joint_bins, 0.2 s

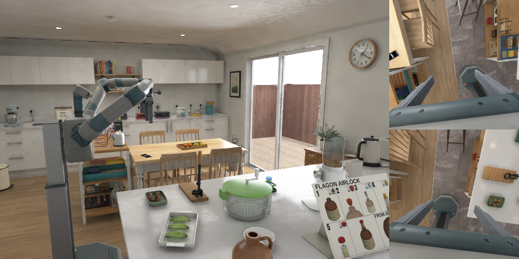R joints 130 29 -96 99 -53 98 -109, 509 -116 427, 0 0 -100, 0 -100 0, 128. L joints -26 142 40 91 135 -90 32, 550 333 438, 0 0 -100, 0 -100 0, 128. Torso joints 755. Base. Camera 141 -1987 680, 35 92 -17, 93 -36 -1

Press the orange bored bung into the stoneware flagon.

127 128 128 127 127 128 127 255 127 129 128 126 128 128 127 255 128 136 128 128
